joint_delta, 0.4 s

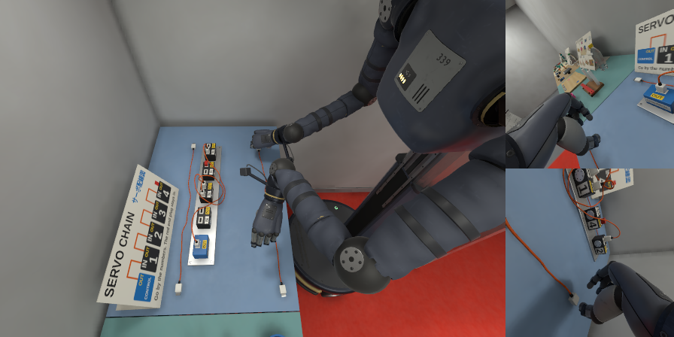R joints -13 13 -20 96 -40 -58 26, 406 -282 774, 2 -57 -82, 100 4 0, 17, tips 15 24 124, 15 69 126, 6 43 74, -10 40 66, -21 39 59. L joints 48 20 -93 89 17 -114 143, 466 162 861, 14 20 -97, -37 -90 -24, 17, tips 15 -25 124, 15 -68 126, 6 -44 74, -10 -40 66, -21 -39 60. Torso joints 839. Base. Camera 517 409 1560, -7 -59 -81, -100 9 2

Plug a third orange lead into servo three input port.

R500500500502501499499501t500500500i500500500m500500500r500500500l500500499 L532549420565497530389501t500500500i500500500m500500500r500500500l499500499 B500500500
